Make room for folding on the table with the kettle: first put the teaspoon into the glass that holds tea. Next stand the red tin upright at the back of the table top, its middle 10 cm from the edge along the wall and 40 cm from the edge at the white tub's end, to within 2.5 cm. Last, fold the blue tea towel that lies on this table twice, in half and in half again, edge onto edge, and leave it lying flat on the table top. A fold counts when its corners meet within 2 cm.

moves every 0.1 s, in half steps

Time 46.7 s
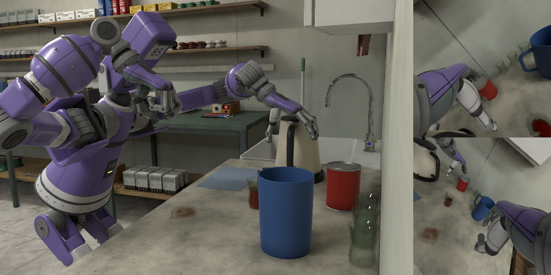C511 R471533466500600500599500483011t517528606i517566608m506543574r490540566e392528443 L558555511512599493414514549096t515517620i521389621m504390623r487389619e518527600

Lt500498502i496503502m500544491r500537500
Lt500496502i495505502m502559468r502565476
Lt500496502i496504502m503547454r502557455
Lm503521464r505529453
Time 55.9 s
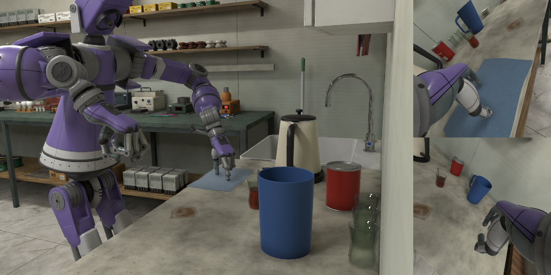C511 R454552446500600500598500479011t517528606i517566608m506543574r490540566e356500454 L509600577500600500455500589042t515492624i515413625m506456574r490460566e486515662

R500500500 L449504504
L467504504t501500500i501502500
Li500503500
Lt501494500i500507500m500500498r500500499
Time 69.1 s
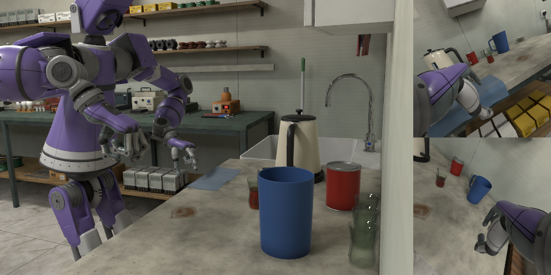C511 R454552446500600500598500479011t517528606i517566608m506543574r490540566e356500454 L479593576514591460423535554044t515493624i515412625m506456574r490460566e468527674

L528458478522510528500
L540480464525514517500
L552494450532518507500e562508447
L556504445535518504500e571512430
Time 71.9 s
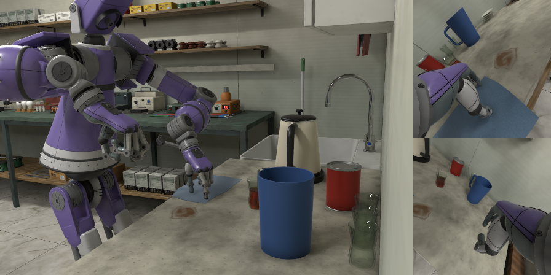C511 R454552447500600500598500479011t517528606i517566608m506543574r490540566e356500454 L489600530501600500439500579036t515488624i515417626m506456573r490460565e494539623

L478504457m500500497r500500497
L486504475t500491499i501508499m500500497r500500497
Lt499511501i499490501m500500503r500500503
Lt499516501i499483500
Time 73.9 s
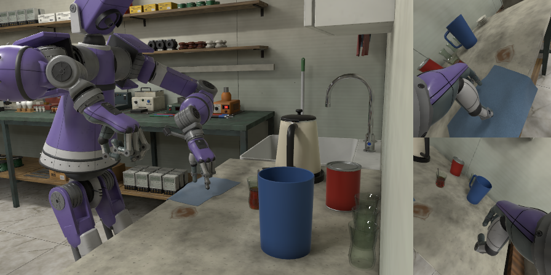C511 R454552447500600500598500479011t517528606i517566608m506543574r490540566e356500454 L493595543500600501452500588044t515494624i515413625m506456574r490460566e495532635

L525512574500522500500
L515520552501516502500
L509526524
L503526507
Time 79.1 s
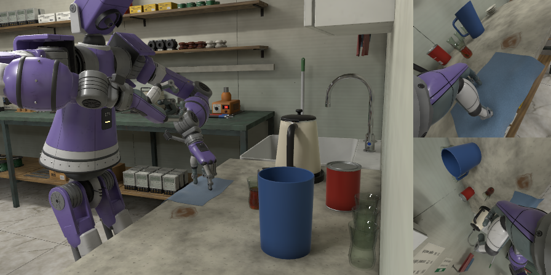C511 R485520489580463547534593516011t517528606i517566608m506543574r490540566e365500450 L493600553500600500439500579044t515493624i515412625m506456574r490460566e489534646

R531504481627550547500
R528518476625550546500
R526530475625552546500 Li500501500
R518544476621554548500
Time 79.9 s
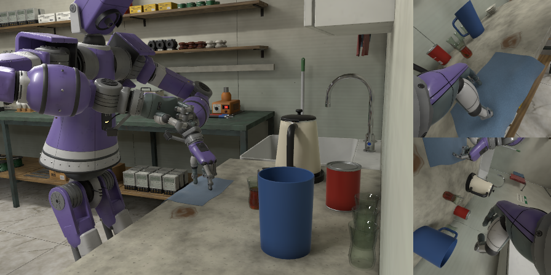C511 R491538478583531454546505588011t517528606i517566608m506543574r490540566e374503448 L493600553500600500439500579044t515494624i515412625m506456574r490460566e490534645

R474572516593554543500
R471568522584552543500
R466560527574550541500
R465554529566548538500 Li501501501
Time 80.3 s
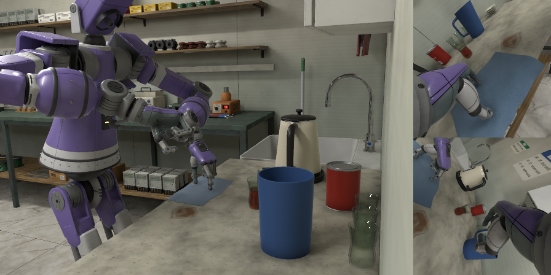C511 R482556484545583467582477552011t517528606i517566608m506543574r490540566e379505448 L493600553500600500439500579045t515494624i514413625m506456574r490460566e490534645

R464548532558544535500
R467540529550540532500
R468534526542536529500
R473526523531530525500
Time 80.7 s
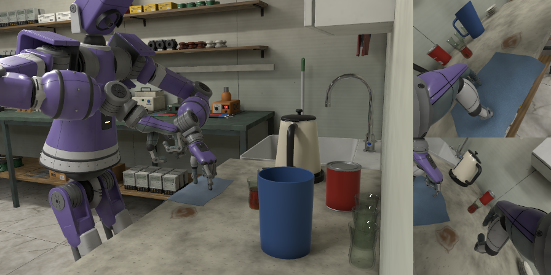C511 R474565491518598490597484519011t517528606i517566608m506543574r490540566e381507448 L493600553500600500439500579044t515494624i515413626m506456574r490460566e490534645

R478520519525524521500
R483516515518518516500
R487510510511512510500
R494506505507506506500 Li501500500
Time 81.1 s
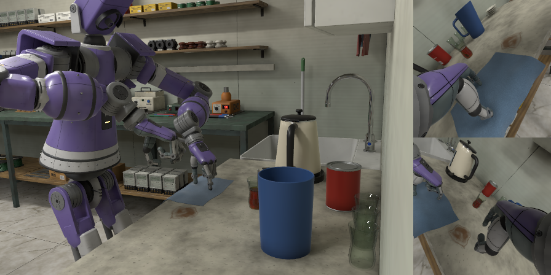C511 R470567494507600500600493506011t517528606i517566608m506543574r490540566e383508448 L493600553500600500439500579044t515494624i515413626m506456574r490460566e490534646

hold
R500500500
Lt500499500
hold
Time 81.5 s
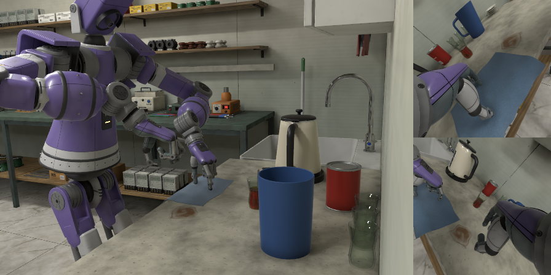C511 R470568494507600501600493506011t517528606i517566608m506543574r490540566e382508448 L493600553500600500439500579044t515494624i515413626m506456574r490460566e490534646

Ri500501501 Li500500499
Rt500495507i498507509
Rt501482516i497521516
Rt499469517i498532514m500500501
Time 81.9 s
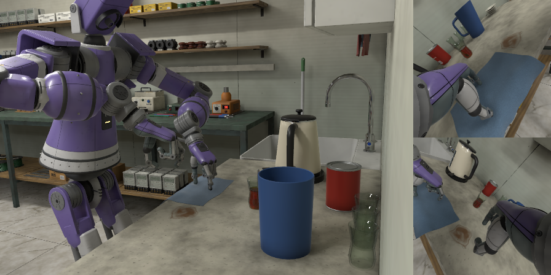C511 R470568494507600501600493506031t518516619i514582622m506543574r490540566e382508448 L493600553499600500439500579044t515494624i515413625m506456574r490460566e490534645

Rt499471509i500526506
Rt498478500i501513500 Li500500501
Rt498489498i501507498
Ri500504499
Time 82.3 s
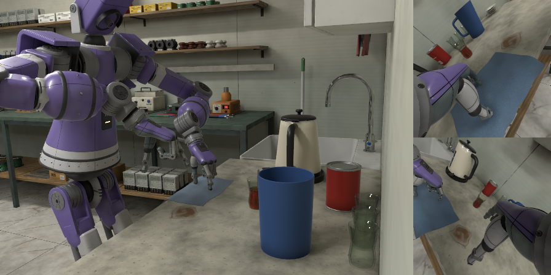C511 R470568494507600501600493506070t515488623i515604624m506543575r490540566e382508448 L493600553500600500439500579044t515494624i515413625m506456574r490460566e490534645

hold
hold
R497510512503500497500t500504501i500490502 L500488504497498499500
R495520527506502493500t500510502i500489502 L499472512494494496500
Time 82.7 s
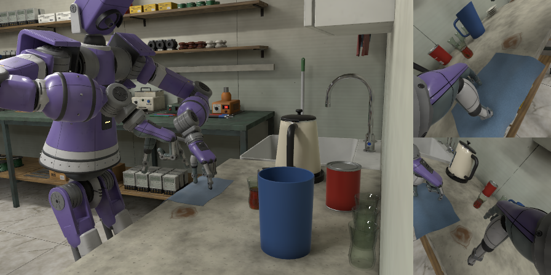C511 R470569496509600502599491506066t515490624i515599625m506543575r490540566e382509448 L493598553500600498439502579044t515494624i515412626m506456574r490460566e489534646

R490530544508504488500t500513501i500489501 L495458522489492494500
R487538557510506484500t500513500i500489500 L491456533484490494500
R485546567513506481500t500510500i500491500 L487474543479486492500
R484548571514506478500t500504500i500496500 L482494552475484489500
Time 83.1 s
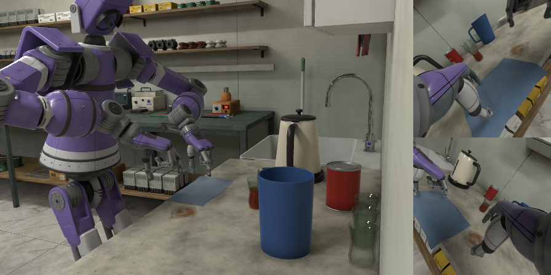C511 R468577508521597509598479500044t515506625i515586626m506543575r490540566e383516449 L491591560506599486432515572044t515493624i515412626m506456574r490460566e484531657

R484548571514508478500t500502500 L480506556475484489500
R484548571516508477500t500506500i500495500m500500498r500500499 L478510557475484489500
R483550574516506477500t500499500i500501500m500501500r500499500 L479512558473484490500
R483552572514506478500t500503500i500496500m500500499r500500499 L478512557473484488500
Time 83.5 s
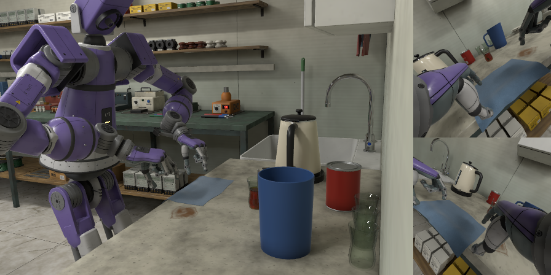C511 R465587524536591518593464492041t515508625i515585626m506544574r490540566e384532455 L487593572516594469427532560044t515493624i515412626m506456574r490460566e472529670

R484550565511506477500t500499500i500501500m500500501r500500501 L478516552476486487500
R487554557508506474500e491570546 L480524547477488484500
R489554538501504473500 L483536534480492481500
R490552522494500472500 L487544519482496475500e482538491
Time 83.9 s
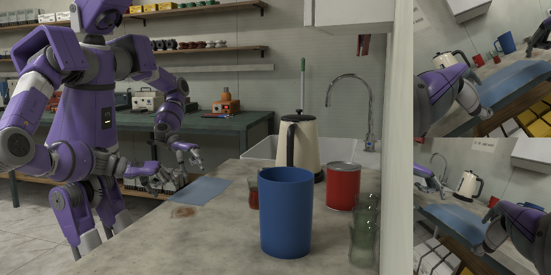C511 R463598534553583520585449487041t515508625i515585626m506543574r490540566e382547464 L484598580530585457428550548044t515493624i515412626m506456574r490460566e464529675

R493550508490500474500 L490548507486498474500
R501542502489500476500 L497544499486500475500
R516528492492500484500 L514530491492500484500
R531512486 L531514486497500493500
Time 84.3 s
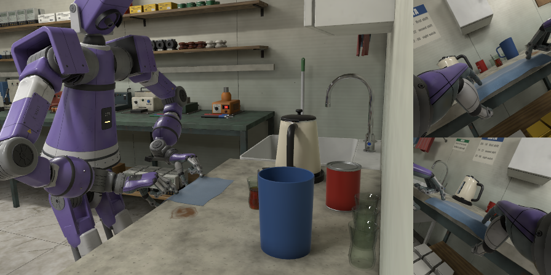C511 R465605534564575515577436491041t515508625i515585626m506543574r490540566e380553469 L485605579542576450436564543044t515493624i515412626m506456574r490460566e462538671

R536504483499500498500 L536504483
R531500486 L532502488
R516500492 L519500493
L507500497
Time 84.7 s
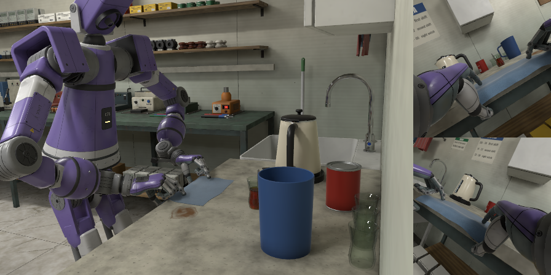C511 R470605531564575515576436491041t515508625i515585626m506543574r490540566e383553469 L491606577542576450436564543044t515493624i515412626m506456574r490460566e464539670

R500500500
hold
hold
hold
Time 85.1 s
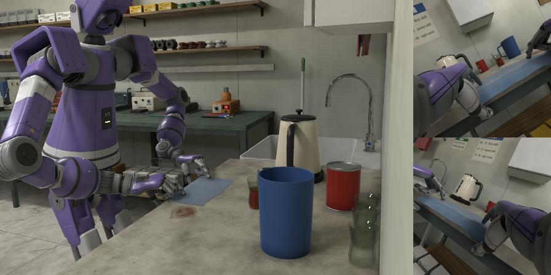C511 R470605531564575515576436491041t515508625i515585626m506543574r490540566e383553469 L491606577542576450436564543044t515493624i515412626m506456574r490460566e464539670

hold
hold
hold
R496500500t500503500i500496500 L498498501t500495500i500504500
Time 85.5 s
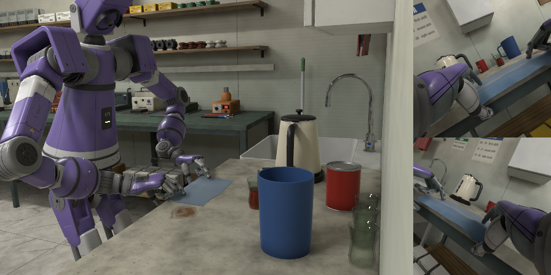C511 R470605531564575515576436491041t515508625i515585626m506543574r490540566e383553469 L491606577542576450436564543044t515493624i515412626m506456574r490460566e464539670

R494498501 L495496504
R492496502t500503500i500496500 L494494505i500504500
R494494501t500503500i500495500 L495494504t500496500i500504500
R493494499t500503500i500495500 L495494504i500504500
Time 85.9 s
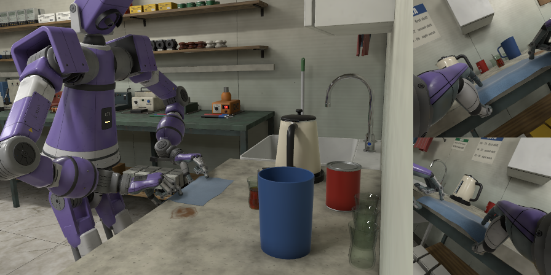C511 R469604531564575515576436491034t515512625i515578626m506543574r490540566e382553469 L490604578542576450436564543035t515487624i515418626m506456574r490460566e463538670

R493494499t500503500i500495500 L495494504499502498500t500497500i500504500
R494496501499500498500t500503500i500494500 L493494503t500497500i500505500
R494496501t500504500i500494500 L493496503t500496500i500505500
R493496499t500505500i500494500 L495496504t500496500i500505500
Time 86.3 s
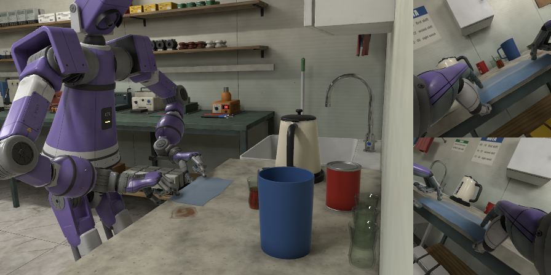C511 R467603532565575515576436492027t515515625i515572626m506543574r490540566e381552468 L489603578543575450437565543029t515484624i515424626m506456574r490460566e463537671

R493494499t500505500i500494500 L495494504t500496500i500506500
R494494501t500505500i500493500 L495494504t500496500i500506500
R494494501t500505500i500493500 L495494504t500496500i500506500
R494496501t500505500i500493500 L495494504t500496500i500506500
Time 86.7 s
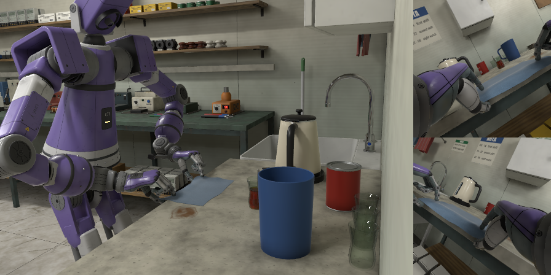C511 R466602531565575515576436492016t515522625i515563626m506543574r490540566e380551468 L488602579542575450437564543020t515479624i515431626m506456574r490460566e463536672

R494496501t500506500i501493500 L495494503t500496500i500506500
R494494501t500506500i501493500 L493496503t500496500i500506500
R493494499t500506500i501493500 L495496504t500496500i500506500
R493496499t500506499i501493499 L495496504t500495500i501507500
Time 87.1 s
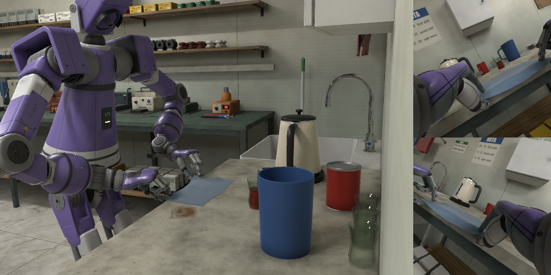C511 R464601531565575515576436492005t515529625i516555626m506543574r490540566e379551467 L487601580543575450437565543011t515474624i516439626m506456574r490460566e462535673

R496498500t500506499i501492498e505496496 L496496502t500495500i501507500
Rt500505500i501494498 Lt500495500i501507500
Rt499504500 Lt500495500i501507499
Rt499504500 Lt500495500i501507499
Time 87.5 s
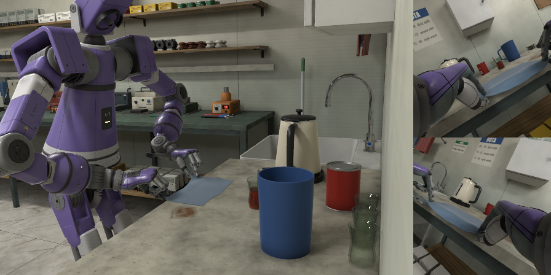C511 R464601531565575515576436492000t515534625i517550625m506543574r490540566e379550467 L486601580543575450437565543001t516468624i517448626m506456574r490460566e462535673

Rt500506500 Lt500495500i501506499
Rt500506500 Lt499495500
R500498500t500507499 L502498499t499495500i500503499
R504492498503500507500t500509499i499501500 L504490498503500507500t500493499
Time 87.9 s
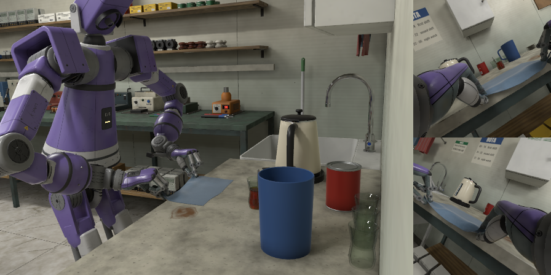C511 R464601532564575515576436491000t515537625i517552626m506543574r490540566e379550467 L486600580542576450437564543000t515465625i517450625m506456574r490460566e462535673

R506482495507502515500t500508498i500496499r500500499 L507482497509498514500
R512472492508504523500t501516494i502487495m500500497r500500497 L513472494513498523500t501489497i502510497m500500499r500500499
R516468492512504530500t503523490i504477490 L517466490515498528500t502482493i503518492m500500497r500500497
R520468491514502535500t503524490i504477490m500500497r500500497 L521466488517498532500t503476490i505524488
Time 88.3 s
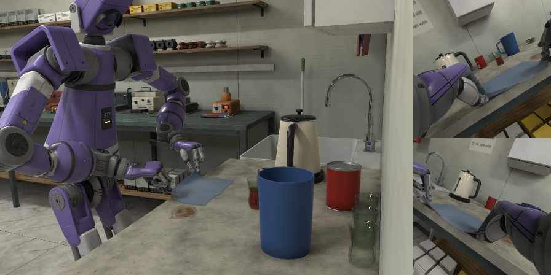C511 R466595530551584520586452485000t514539625i517552626m506544572r490540564e381546464 L489595579529586458426548548000t515464625i518450625m506456572r490460564e465529675

R522474490512502536500m500500497r500500497 L521472488516498534500i504524488m500500497r500500497
R521482488511504537500m500500497r500500497 L522478490516498534500m500500497r500500497
R522480490513504538500m500500497r500500497 L524480489518498534500m500500497
R525484488513502538500m500500497r500501497e553462480 L527484487519498535500m500500497r500500497
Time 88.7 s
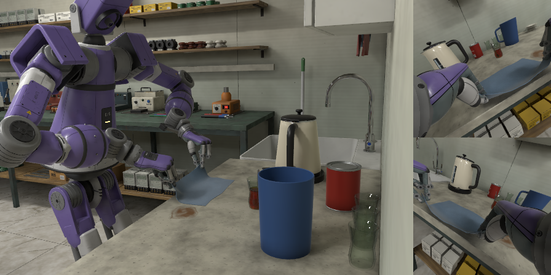C511 R470591528528592527595477480000t512543624i518551626m506544568r490540560e389541459 L492591577508595470417523551000t515465625i517451625m506456569r490460561e470523675

R528486485512502536500m500500497r500501497e555460481 L528484485519498535500m500500497
R530488484511504537500i503478490m500500497 L532488483519498535500m500500497r500499497
R532492483511504539500m500500497r500501498 L532494483519500535500m500500497
R536494483513502538500m500501498 L535494481519500535500m500500497r500499498e548492460
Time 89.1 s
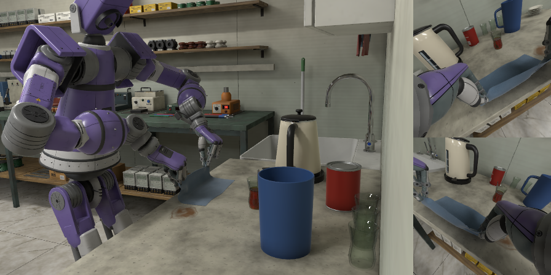C511 R476589525505594535597504477000t511543623i518551625m506544564r490542557e400533456 L499589574484597482414495551000t515465625i517452625m506456565r490459557e478521669

R538498482513502538500m500501498r500501499 L537498481519498535500m500499498r500499499
R538502482512502536500m500501499r500501499 L539502480518498534500r500499499
R537508481511502537500 L539508480518500534500m500499499r500499499
R539512480510500535500 L540512477517500532500r500499499
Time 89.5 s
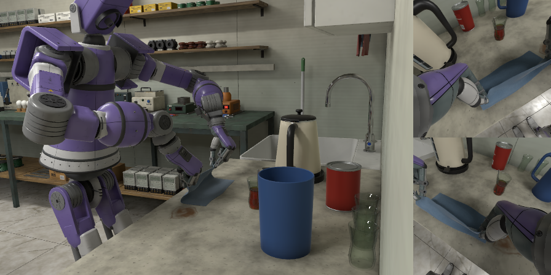C511 R483590521481588543592531478000t511543623i518551625m506545563r490543556e411528457 L506589570460592495419468549000t515466625i517453624m506455563r490458556e487521658

R540516482511500533500 L540516477516500530500
R533516485510500526500e545492517 L531516481514500525500
R522514490506500517500 L521514488509500515500
R510506493502502508500 L511508495505500506500
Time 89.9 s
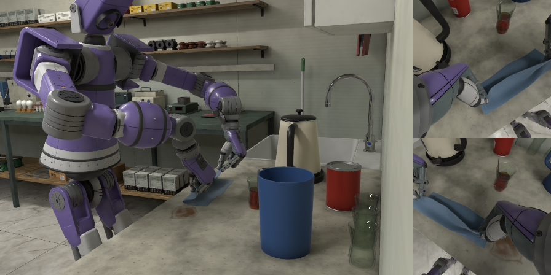C511 R489593519466581548586547480000t511544623i518551625m506545563r490543555e421526460 L511592567447584503425451545000t515466625i517453624m506455562r490457556e493524647

R502502499
R500500500500500500500 L500500500500498500500
hold
hold
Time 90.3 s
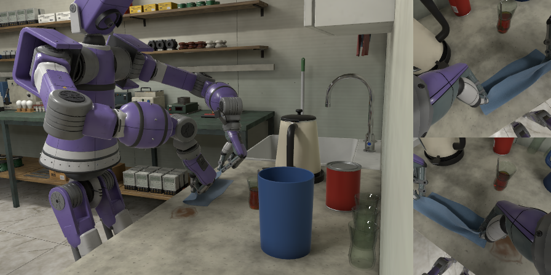C511 R489593519466581548586548480000t511544623i518551625m506545563r490543555e421526460 L512592567446584503425451544000t515466625i517453624m506455562r490457556e494524646

hold
R511506495502500504500 L505508497502500504500
R521510488503500505500 L513514494503500505500
R526514486503500505500 L518520492503500507500
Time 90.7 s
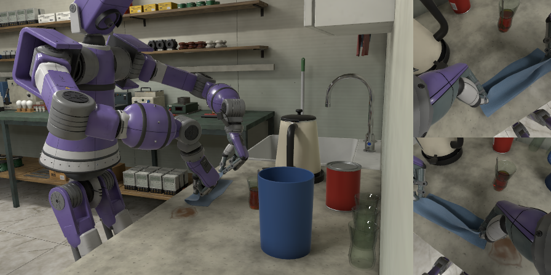C511 R491594517464579549584550480000t511544623i518551625m506545563r490543555e423527461 L513594566444583504426448544000t515466625i517453624m506455562r490457556e494525644

R527516487503500505500 L516520492503500505500
R522520490 L511520495
R516520492 L507518497
L504512498
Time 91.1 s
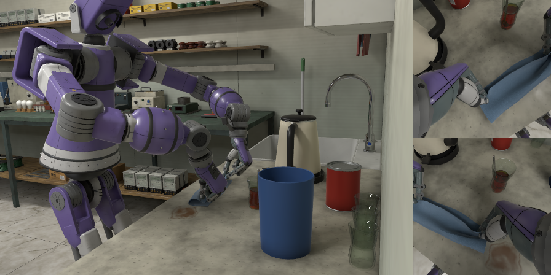C511 R495598515462578550583552481000t510544623i518550625m506545563r490543555e426528464 L515598565442582504428446543000t515466625i517453624m506455562r490457556e495527641

R501506497i503478490
Rt507520492
Rt507521492
Ri504478489
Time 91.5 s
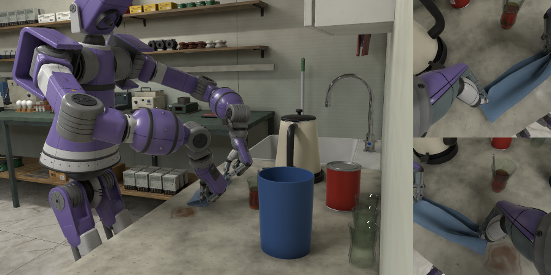C511 R496598515462578550583552481000t510543623i518549625m506545563r490543555e426529464 L515598565442582504427447543000t515466625i517453624m506455562r490457556e495527640

hold
Rt508522491
hold
hold
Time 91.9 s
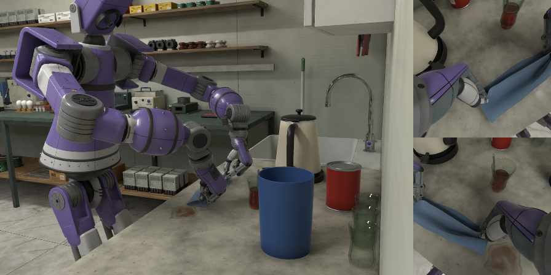C511 R495598515463578550583552481000t509544623i517550625m506545563r490543555e426529464 L515598565442582504427447543000t515466625i517453624m506455562r490457556e495527640

R490486507 L496494502
R479470512 L493486503
R475462514 L489482505
R475464514 L489484505
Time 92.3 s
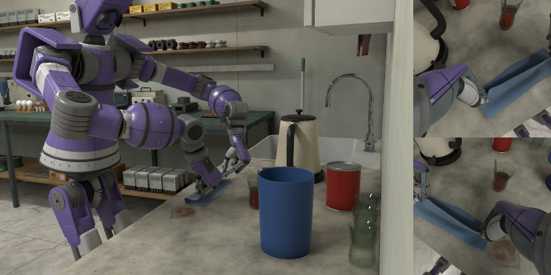C511 R491592517463579549583552481000t509544623i517550625m506545563r490543555e424527462 L514596566443582504427447543000t515466625i517453624m506455562r490457556e495526642

R475462514501500502500 L492484506
R475464512 L492482506
R474474514e490482487 L487484506
R472486515 L485488507
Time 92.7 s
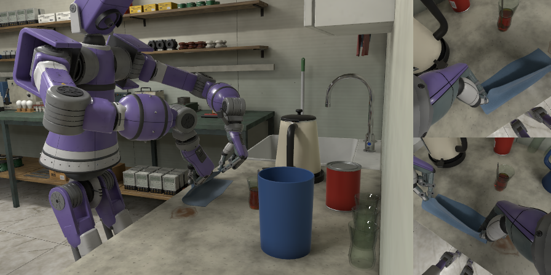C511 R486586520463578550583552481000t509544623i517550625m506545563r490543555e421524459 L511592567443582504427447543000t515466625i517453624m506455562r490457556e494525644

R470492516 L486490509
R470494516 L485490507
R470492516 L484488508e499488512
R472494515 L485490507
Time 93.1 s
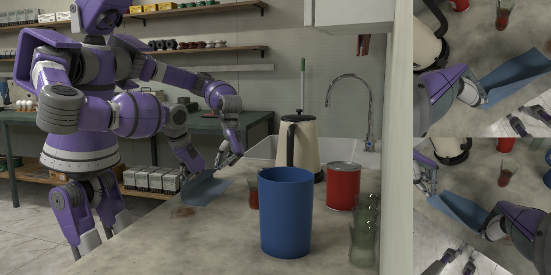C511 R480585523462578550583552481000t509544623i517550625m506545563r490543555e418523458 L508590569443582504427447543000t515466625i517453624m506455562r490457556e494523647

R478510510 L491494504
R489524505 L498502501
R507522497 L507506497
R523512487 L516510492
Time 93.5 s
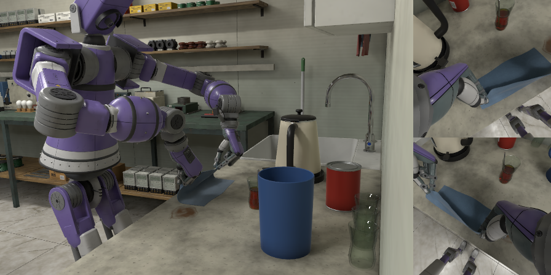C511 R479588524462578550583552481000t509544623i517550625m506545563r490543555e417525458 L509590569443582504427447543000t515466625i517453624m506455562r490457556e494523648

R532504483 L519514489
R533502480 L517514490
R526506484 L514514491
R518510487 L513514494
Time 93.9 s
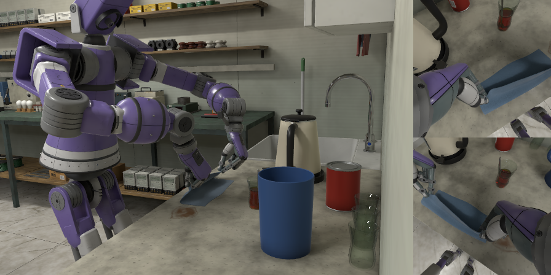C511 R485589520462578550583553481000t509544623i517550625m506545563r490543555e420525459 L512593567442582504428446543000t515466625i517453624m506455562r490457556e495524644

R515512491 L511514495
R517512490 L511516495
R517512490 L511516495
R515512491 L511514495
